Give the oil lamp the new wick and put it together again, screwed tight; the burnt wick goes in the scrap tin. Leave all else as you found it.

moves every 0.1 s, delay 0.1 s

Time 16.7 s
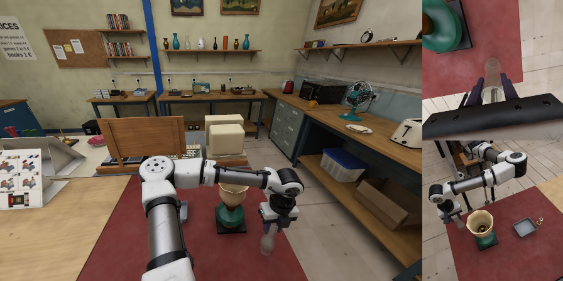C529 R557638330500600500599500511035e467572329

hold
R499502501500500500500
hold
hold
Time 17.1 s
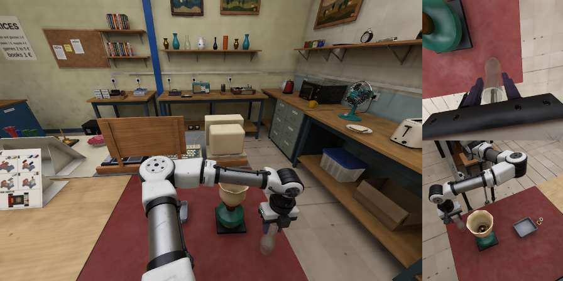C529 R557638331500600500599500512048e467572328

hold
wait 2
R500499500
hold
R499498500
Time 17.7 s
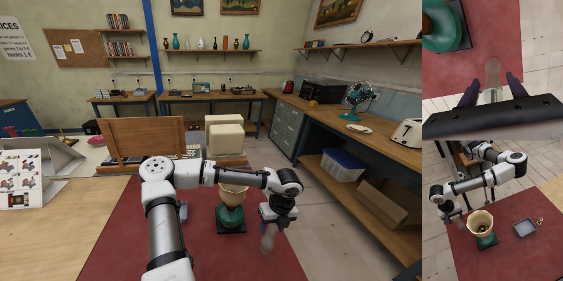C529 R557638331500600500599500512058e467572328

R499494500e499493498
R500487500
R500479499
R500473499
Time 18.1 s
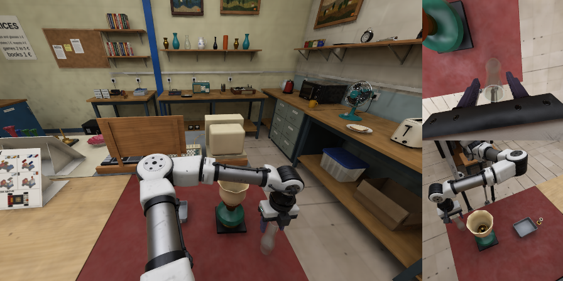C529 R557634331500600500599500512058e467569328

R501470499
R502470500
R501475500e501486497
R500482500
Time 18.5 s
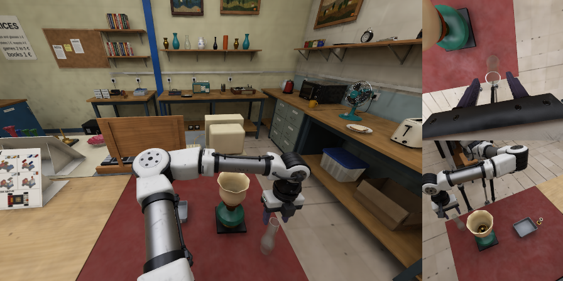C529 R557621330500600500599500512058e467562326

R499490500
hold
hold
hold
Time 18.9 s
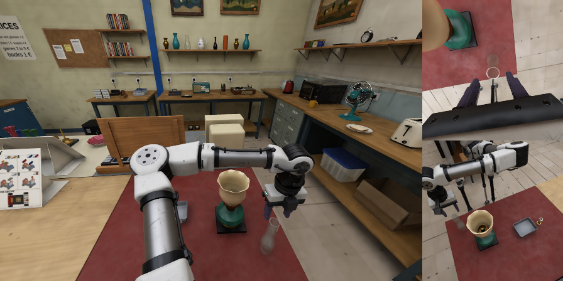C529 R557617330500600500599500512058e467561326

R498493503500502500503
R495485507500505501496
R492477511500507502500
R489472514500509503500
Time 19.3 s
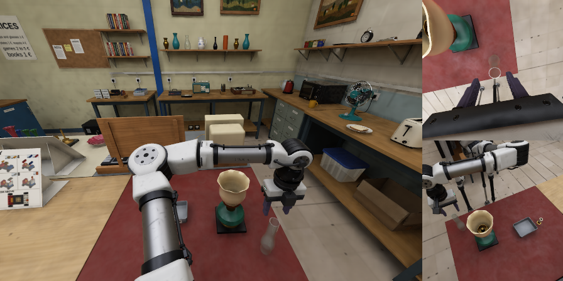C529 R556613332499600500600501507058e467560325

R488471517500510503500e497488495
R486476521501511503496
R482487526501512503500
R479498530500512503496
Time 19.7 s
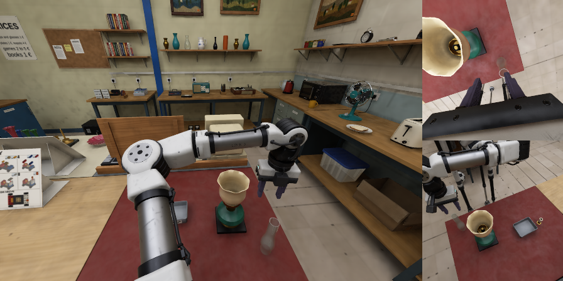C529 R550602340495600501599505491050e465556324

R478503532500513503500
R478503532501512503496e493503498
R482502525501510503500
R487501517501507503496
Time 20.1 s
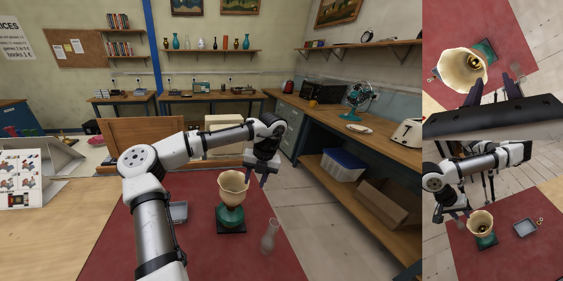C529 R541603354491600502596509473042e462559323

R493500509500504501500
R498500503500501500496
hold
hold
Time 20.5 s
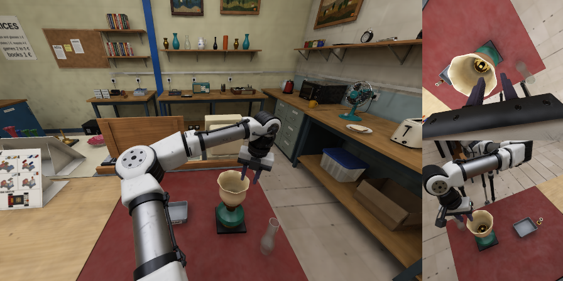C529 R538603357490599503594511468034e461560323

hold
hold
R500504500
R499510500500500500497
R499517500500500500507
